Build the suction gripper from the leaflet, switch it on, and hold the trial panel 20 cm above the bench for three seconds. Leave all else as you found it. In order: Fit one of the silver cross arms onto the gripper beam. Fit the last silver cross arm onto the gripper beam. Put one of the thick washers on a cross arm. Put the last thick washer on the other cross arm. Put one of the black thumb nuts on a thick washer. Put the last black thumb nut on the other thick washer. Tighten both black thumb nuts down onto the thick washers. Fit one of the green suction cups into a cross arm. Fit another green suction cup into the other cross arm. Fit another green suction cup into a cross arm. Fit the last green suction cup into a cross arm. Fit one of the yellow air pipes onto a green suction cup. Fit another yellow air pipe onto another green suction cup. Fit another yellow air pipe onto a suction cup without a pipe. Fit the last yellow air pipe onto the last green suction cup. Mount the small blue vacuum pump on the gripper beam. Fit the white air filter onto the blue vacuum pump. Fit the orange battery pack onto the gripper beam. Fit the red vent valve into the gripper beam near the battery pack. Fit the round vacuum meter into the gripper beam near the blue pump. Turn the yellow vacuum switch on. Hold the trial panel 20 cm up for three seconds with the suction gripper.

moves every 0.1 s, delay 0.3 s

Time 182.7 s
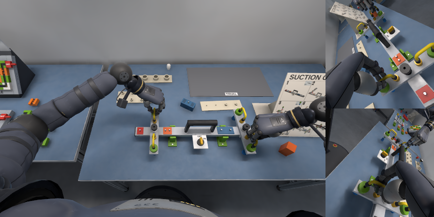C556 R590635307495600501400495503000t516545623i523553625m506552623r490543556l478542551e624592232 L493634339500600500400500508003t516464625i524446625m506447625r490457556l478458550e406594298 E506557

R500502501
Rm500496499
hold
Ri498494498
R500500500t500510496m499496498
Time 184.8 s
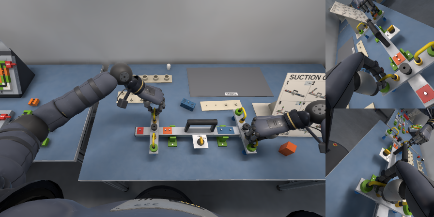C556 R590639307495600501400495503000t516545623i524553625m506551624r490543556l478542551e623593232 L493635339500600500400500508003t515464625i524446625m506447625r490457556l478458550e406594298 E506557

Rt499482502i501511500m501515502r500498508l501498505
R499499500t499482502i501512501m501513502r500499505l501499507
R499498500i499508501 L500503499
R499496500t500496500i499504500m500503500r500500502l500500502 L500502499
R500492500r500500502l500500501 L499501499
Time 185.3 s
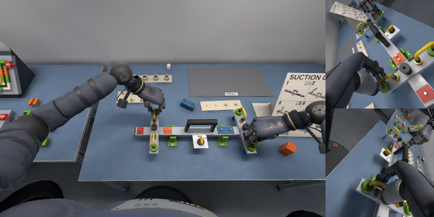C556 R590639307495600501400495503014t515533624i524561625m506563625r490541562l479539556e623593232 L493635339500600500400500508003t515464625i524446625m506447625r490457556l478458550e406594298 E506557

R500488500t500501500i500499500m500499500r500500502 L499501500
R500486500i500499500m500499500r500500502
R500487501t500502500i500501500r500499502
R500491501i500499500m500499500r500499501 L500501500
R499494501
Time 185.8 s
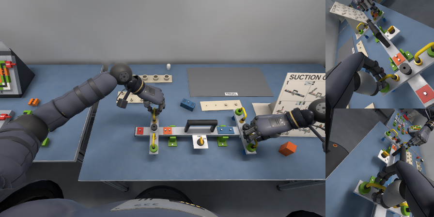C556 R589635307495600501400495503025t515527625i524566625m506567626r490541565l478539560e624592232 L493634339500600500400500508003t515464625i524446625m506447625r490457556l478458550e406594298 E506557

hold
hold
hold
hold
R499501498504494500500t500501500m500499500
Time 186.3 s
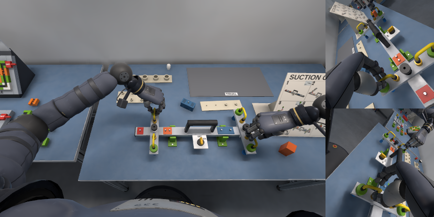C556 R589631307495600501400495503022t515528625i524565625m506566625r490540566l478539560e625590232 L493634339500600500400500508003t516464625i524446625m506447625r490457556l478458550e406594298 E506557

R499502496508489499500i500499500 L500501501
R499502496509487499500 L500500500
R499501497509487500500
R500500498506492500500 L500500501
R500500499502497500500
hold
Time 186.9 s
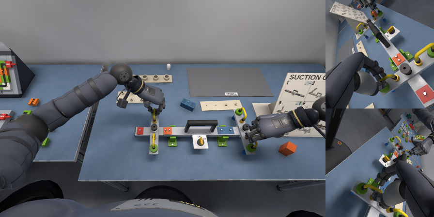C556 R589632306495599511401496487020t515529625i524564625m506565625r490540566l478539560e625590231 L493634339500600500400500508003t515464625i524445625m506447625r490457556l478458550e406594298 E506557

hold
R501502500
R502503500
R501503501500500501500
R500503501
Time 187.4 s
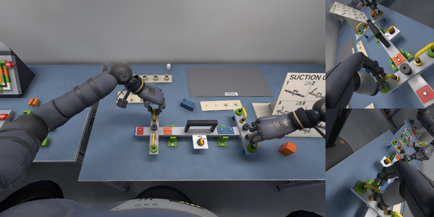C556 R589632305494599514402497482020t515529625i524564625m506565625r490540566l478539560e625590230 L493634339500600499400500508003t516464625i524445625m507447625r490457556l478458550e406594298 E506557

hold
hold
Rt500505500i500496500m500495500
Ri500495500
Rt500505500i500495500m500494500
Rt500505500i500495500m500494500
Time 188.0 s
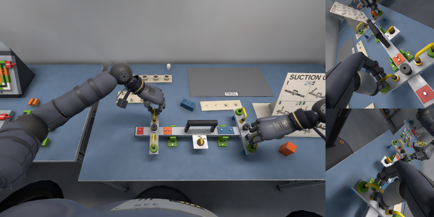C556 R589633305493599514402496482020t515529625i524564625m506565625r490540566l478539560e625590230 L493634339500600500400500508003t516464625i524445625m507447625r490457556l478458550e406594298 E506557

Rt500505500i500495500m500494500
Rt500505500i500494500m500494500
Rt500500499i500494499m500500499
Rt500507498i499498499m499497498r500500499
Rt501514495i499497498m499495497r500500497l501500498
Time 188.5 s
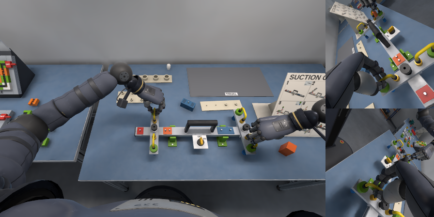C556 R589633305493599514402496482006t515536625i524557626m507556626r490540566l478539560e625590230 L493634339500600500400500508003t516464625i524445625m507447625r490457556l478458550e406594298 E506557

Rt502519494i499496498m499492497
Rt502516494i499494497r500500497l501500497
Rt502515495i498493497m500492496r500500497
R499499500r500500497l501500497
R499498500r500500497
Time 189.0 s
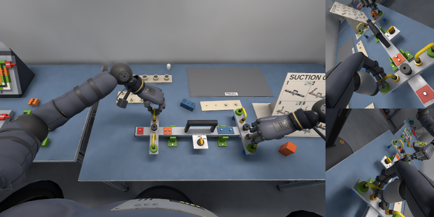C556 R589633305493599514402496482003t515537624i524556626m506556626r490540564l479539558e625590230 L493634339500600500400500508003t516464625i524445625m507447625r490457556l478458550e406594298 E506557

R500496499
R501495500499501500500r500501497l500500498
R500497501497504498500
R500499503494507497500
R499500504493508496500t501515495r499501498l500501499
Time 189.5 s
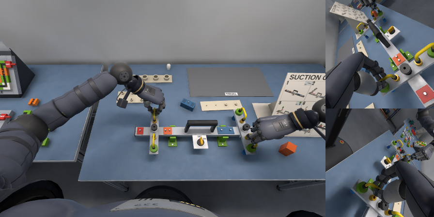C556 R589632305493599514402496482003t515538624i523556625m507555626r490540560l479539555e625590230 L493634339500600500400500508003t516464625i524445625m507447625r490457556l478458550e406594298 E506557

R499500505492509496500
R500500504493508497500
R501500503495507498500r500502499l500501499
R500500502497504499500
hold
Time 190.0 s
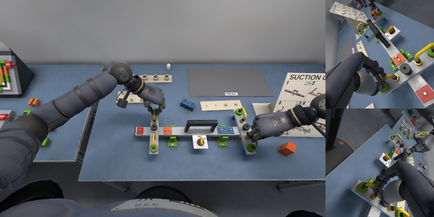C556 R589631306500600504400500494003t515537625i523556625m507555626r490541557l479540552e625590233 L493634339500600500400500508003t516464625i524445625m507447625r490457556l478458550e406594298 E506557

hold
hold
R500500501501498500500
R500500501501496501500
R500501501500496501500
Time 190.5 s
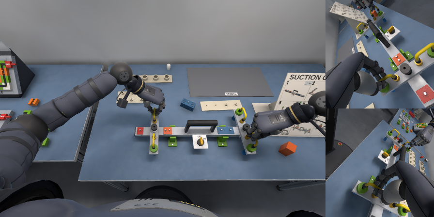C556 R589631307501600499400501501003t515537625i523556625m507555626r490543556l478541551e625590234 L493634339500600500400500508003t516464625i524445625m507447625r490457556l478458550e406594298 E506557

hold
R501502500500499500500
R501503500
R500504500
R500504500
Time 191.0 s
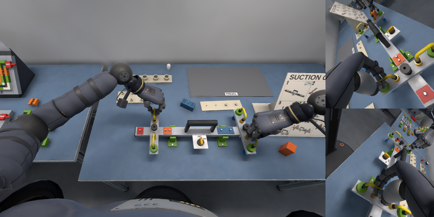C556 R589632307500600499400500496003t515537625i523556625m507555626r490543556l478541551e625590236 L493634339500600500400500508003t516464625i524445625m507447625r490457556l478458550e406594298 E506557

R500503500
R500503500
R500503500
R500503500
R500503500
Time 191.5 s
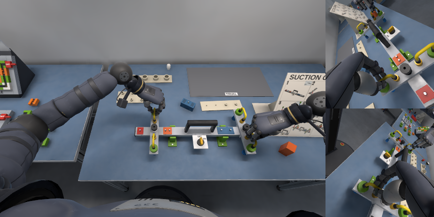C556 R589633307500600500400500496003t515537625i523556625m507555626r490543556l478541551e624591235 L493634339500600500400500508003t516464625i524445625m507447625r490457556l478458550e406594298 E506557

R500503500
R500503501
hold
R500500500
hold
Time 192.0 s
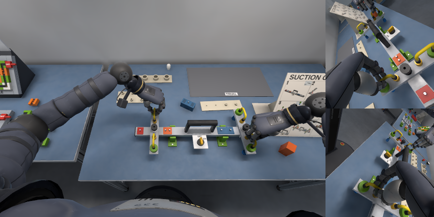C556 R589634307500600500400500496003t515537625i523556625m507555625r490543556l478541551e624591235 L493634339500600500400500508003t516464625i524445625m507447625r490457556l478458550e406594298 E506557

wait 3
R500500501t500511497i500495499m499495498 Lt501489497i499504499m499506498
Rt500503499i500499499m500499499 L500499501t500497499i500501499m500502499
R500499501t500499500i500501500m500501500 Lt500501500i500499500m500499500
R499498501t500498500i499502500m500502500 L501497501t500502500i500498500m500498500
R499489501t500497500i499503500m500503500 L501489501t500503500i500497500m500497500
R499480501t500496500i500504500m500505500 L500480500t500504500i500496500m500495500
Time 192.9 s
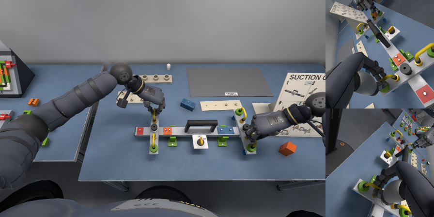C556 R589634307500600500400500496004t515537625i524556625m506556625r490543556l478541551e624591235 L493634339500600500400500508004t516464625i524445625m506446626r490457556l478458550e406594298 E506557

R500476500t500493500i500507500m500508500r500497503l500499504 L499477500t500506499i500492500m500490499r500500503l500501501
R500477499r500498506l500499503 L499479500r500501504l501502505
R500486499t500497499i500504500r500499504l501498504 L499487500t499502500m500495500r500502507l501503505
Rr500500503l501499504 Ll500502506
R500500500r500500502l501499504 Lr500500503
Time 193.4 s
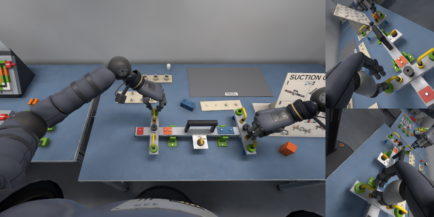C556 R589627307501600500400501496015t515531625i523562625m507562625r490542557l478541552e626589236 L493627339500600500400500508016t516470625i524439625m506440625r490457557l478458551e406591300 E506557

Rr500500502l500500503 Lr500500502l500499503
Rr500500502 Lr500500502l501500502 B501500499
Rr500500502 B509500491
Rr500500502 Lr500501501 B523500475
Rr500500502 L501501503 B538498454
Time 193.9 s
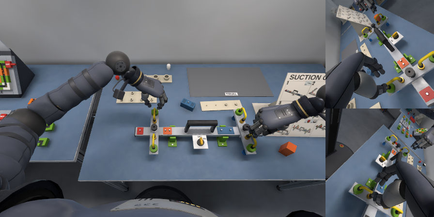C556 R589624307500600500400500496022t515528624i523565625m507565625r490541563l479539558e626588236 L493624339500600500400500508023t515472625i524435625m506434625r490459564l478461558e405590300 E506557

R502502505 L503503506 B549497436
L505502505 B555496431
B556495432
R501500498 B552495438
B542496451
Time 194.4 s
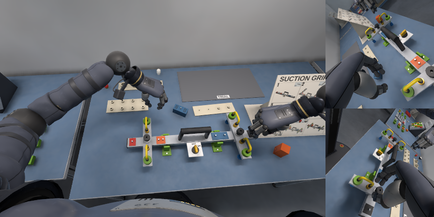C556 R590623307501600500400501496022t515528624i523565625m507566625r490540566l478539559e627587237 L493624339501600500400501508023t515472625i524435625m506434625r490460566l479461560e406590301 E506557

B527497469
L498499497 B512498487
R498498496 L497498496
hold
R498499499
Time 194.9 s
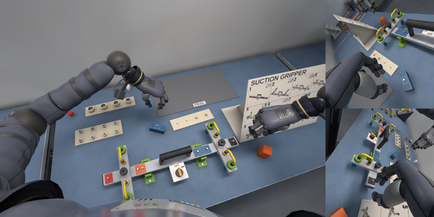C557 R589624306500600499400500496022t515528624i523565625m507566625r490540566l478539559e626587235 L493624339500600499400500508023t515472625i524435625m506434625r490460566l479461560e405590299 E506557

hold
hold
hold
hold
hold
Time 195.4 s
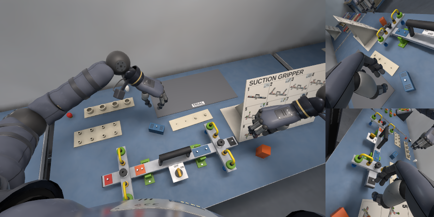C556 R589624307501600500400500496022t515528624i523565625m507566625r490540566l478539559e627588237 L493624339500600500400500508023t515472625i524435625m506434625r490460566l479461560e406590301 E506557

hold
R492495503500501500500t500494501i501506500m500506500 L494503508500499500500t500504500i500495500m500495500 B500500500
R481491505500503500500t500486501i501514500m500514500 L487506516500498500500t500511500i500489500m500489500
R467492508500509500500t500484500i500515500m500515500 L478508526501493500500
R457498510500515500500 L471510534502487500500
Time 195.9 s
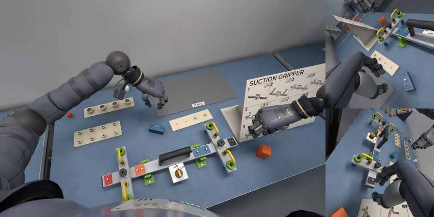C556 R589624307500600500400500496022t515528624i523565625m507566625r490540566l478539559e626588237 L493624339500600500400500508023t515472625i524435625m506434625r490460566l479461560e406590301 E506557

R453502511500521500500 L468513539502482500500
R454506510500525500500 L470515541503479500500
R458508510500527500500 L471515541503477501500
R460508510501528500500e479524502 L471515540503477501500
R460508510501528500500e474526503 L470516540503477501500
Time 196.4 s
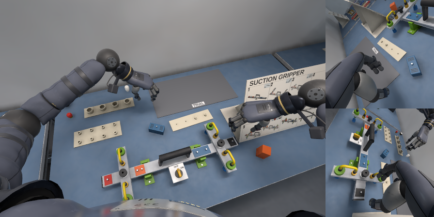C556 R572622312501600499401501517055t515512624i523581625m507582626r490540566l478539559e622593241 L481629354500600501400500491044t515483625i524424625m506424625r490460566l479461560e402589299 E506557

R458508509501527501500e469528505 L468518541503478502500
R457508510501527501500 L468518542503478502500
R458509510500528500500 L470519541503478502500
R460511509500528500500 L474523538503482502500
R461512508501527500500 L477527533502487502500
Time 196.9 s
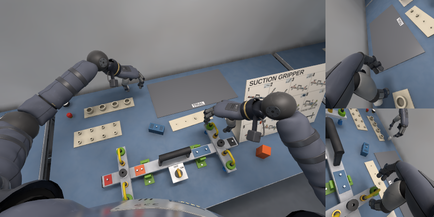C556 R549626318500600499422501562055t515511624i523582625m507582626r490540566l478539559e610606243 L465637376497600505413500451044t515483625i524424625m506424625r490460566l479461560e402590298 E506557

R460511508501527499500 L485524522502492501500
R460510509500528499500 L493519510
R460511510500528500500e450511512 L498511503
R459513510500527500500e461504518
R460515509501527499500e461501519
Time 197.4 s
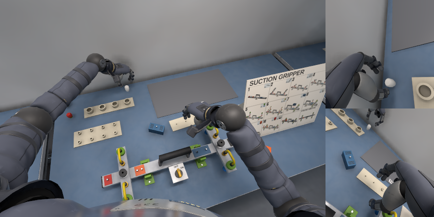C557 R528631323500600499462500592055t515511624i523582625m507582626r490540566l478539559e585620248 L452649394493600506430500428044t515483625i524424625m506424625r490460566l479461560e409591302 E506557

R460516508501526499500e453501513
R458519509501521500500e453499509
R460523509500515500500e466495515 L500500499
R473524506500508500500e487493517
R488521503e502495513
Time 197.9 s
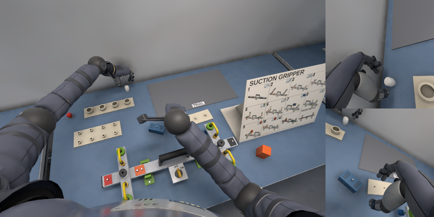C557 R506639328500600500511500599055t515511624i523582625m507582625r490540566l478539559e560623256 L451652395493599507431500428044t515483625i524424625m506424625r490460566l479461560e410592302 E506557

R497513501e506498507
R500504500500500500500
hold
hold
R500507500 L498508499
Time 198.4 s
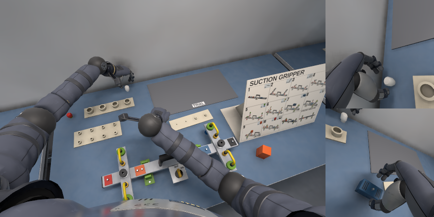C557 R494649331500600500525500597055t515511624i523582625m507582625r490540566l478539559e553620262 L452652395493599507431500428044t515483625i524424625m506424625r490460566l479461560e411592302 E506557

R501514501 L498515499
R501519501 L499518499
R500519500 L500514500
R500517500 L500509499
R500512500t500506500i500496500m500495500 Lt500494500i500504500m500504500
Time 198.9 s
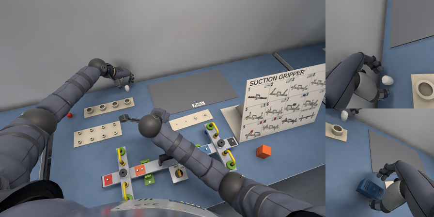C556 R494652331500600500525500597055t515511624i523582625m507582625r490540566l478539559e553621262 L451656395493599507431500428044t515483625i524424625m506424625r490460566l479461560e412593302 E506557

R500507499t500514500i500488500m500488500 Lt500487500i500512500m500512500
R500503499i500488500m500488500 L500500500t500487500m500512500
R500501500t500511500i500488500m500488500 Lt500488500i500512500m500513500
Rt500502500i500495500m500494500 Lt500496499i499502500m500502499
Rt500502499i500498499m500498498 Lt501489496i499505498m500504497r500500498l500499498
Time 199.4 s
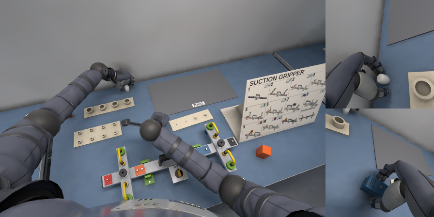C556 R494659331500600500525500597044t515517624i523577625m507576626r490540566l478539559e553621260 L451660395493599507431500428034t515477625i524429625m506428626r490460566l479461560e413594302 E506557

Rt501514496i499495498m499495497r500500498l501500498 Lt502479492i498509497m499507496r500500497l501500497
R500499500t502524493i499491497m499491496r500500497 L500499499t503476491i498512496m499510496l501500497
R501491500t502524493i499490497m499489496r500500497l501501497 L500491498t503478492r500500497l501499497
R501481500t502524493i499487497m500487496r500500497 L499483495i498514496m500511496r500500497l501500497
R500468500r500500497l500500498e501496510 L500476484l500500498
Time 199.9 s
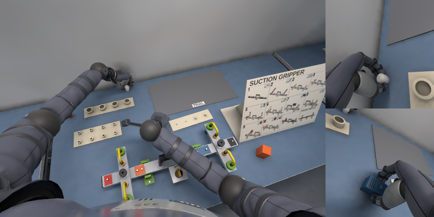C556 R494660331500600500525500597030t515523624i524569625m507569625r490540565l479539559e553621260 L451660395493599507431500428016t515468624i524436625m506437624r490460564l479461558e413594302 E506557

R499458499r500500497l500500498e505491521 L501474470t502478492r500499497l500500498
R499454498i498488497r500500497l500500498e504489525 L501476461
R499455498500500500500e504487528 L502480459i498513495r500499497l500499498
R500464499r500501497l500501498e502488523 L502487467
R502475500e500492513 L502492478
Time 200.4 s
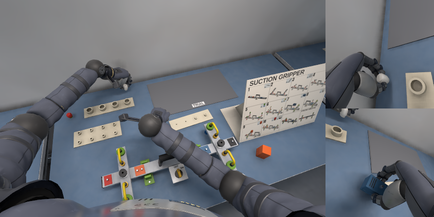C557 R494648331500600500525500597028t515524624i524568625m507568625r490540561l479540555e554620264 L451651388492599508431500428015t515467624i524437626m506438625r490460560l479461554e404593297 E506557

R501488500e498497505 L502497489r500499499l500499499
R500495500r499501499l500501499
R500499500
Lr500499499
Rr500501499 B499500500
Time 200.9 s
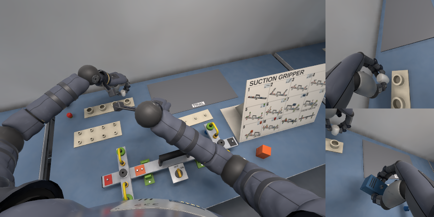C556 R494632331500600500525500597028t515524624i523568625m507568625r490541557l479541552e555615274 L451644373492599508431500428015t515467624i524437625m506438625r490459557l478459552e393592288 E506557

B491500500
B476500500
B461500499
B452500497
B451500497
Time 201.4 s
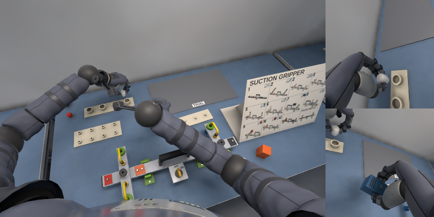C557 R494632330500600500525500597028t515524624i523568625m507568625r490542556l478542551e555615273 L451645373493599507431500428015t515467624i524437625m506438625r490457556l478459551e393592287 E506557

L500498498 B458500498
B471500499
hold
hold
hold
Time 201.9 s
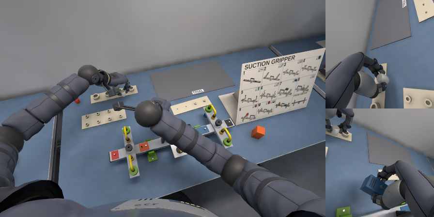C556 R494631332500600501525499597028t515524624i523568625m507568625r490543556l478542551e555615276 L452643374493599508431501428015t515467624i524437625m506438625r490457556l478459551e393592290 E506557

hold
hold
hold
hold
hold
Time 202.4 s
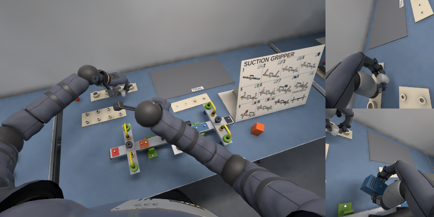C557 R494632330500600500525500597028t515524624i523568625m507568625r490543556l478542551e555615273 L451645373493599507431500428015t515467624i524437625m506438625r490457556l478459551e393592287 E506557

hold
hold
R502498510 L499500498
R507498523500498500500 L500500497
R518497536500494500500 L507497493
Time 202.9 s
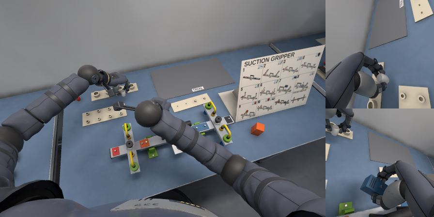C557 R494632331500600500525500597028t515524624i523568625m507568625r490543556l478542551e555615273 L451644373493599507431500428015t515467624i524437625m506438625r490457556l478459551e393592287 E506557

R531496542500489500500 L517493487
R547494537500486500500 L530489478
R559493525501484501500e557490501 L541486470
R564493506501484501500e565492488 L546482467
R563495488500484500500e566493476 L547480466
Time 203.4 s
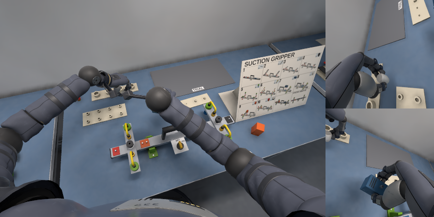C557 R501631344500600499517500599028t515524624i523568625m507568625r490543556l478542551e561612278 L455643370493599508431500428015t515467624i524437625m506438625r490457556l478459551e393592286 E506557

R556500473500483500500e564493465 L546481465
R549505465500484500500e560491457 L545483464499500500500
R535511458500487500500e549491454 L546483463
R522516456500491500500 L546483464
R510518467500495500500 L544484467500500499500
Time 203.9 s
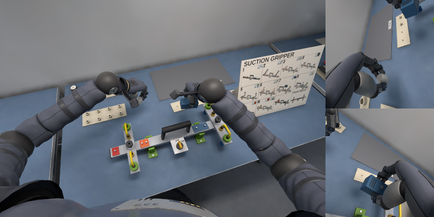C557 R532629345500600500487500599028t515524624i523568625m507568625r490543556l478542551e593607270 L477634353493599508431500428015t515467624i524437625m506438625r490457556l478459551e399598287 E506557

R503516482 L539484471
R500509493 L529488479499500500500
R499503498499500500500 L519492486
L510496492
hold
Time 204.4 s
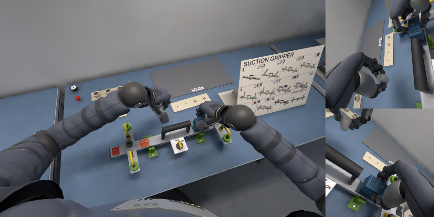C556 R543636327500600501472499596028t515524624i523568625m507568625r490543556l478542551e609605251 L500625335494600507431501428015t514467624i524437625m506438625r490457556l478459551e414605291 E506557

hold
hold
R499503501
R499507502
hold
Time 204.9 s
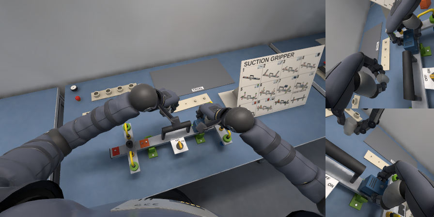C556 R543637326500600500472500596028t515524624i523568625m507568625r490543556l478542551e609605250 L506623331493600507431500428015t514467624i524437625m506438625r490457556l478459551e420606293 E506557

hold
hold
R500500500500499500500
hold
R501501501
R501503500
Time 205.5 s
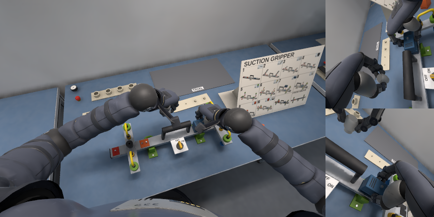C556 R543639327500600500472500596028t515524624i523568625m507568625r490543556l478542551e608605250 L506623331493600506431500428015t514467624i524437625m506438625r490457556l478459551e420606293 E506557

R500504500
R500505499
R500505500
R500505500
R499505500
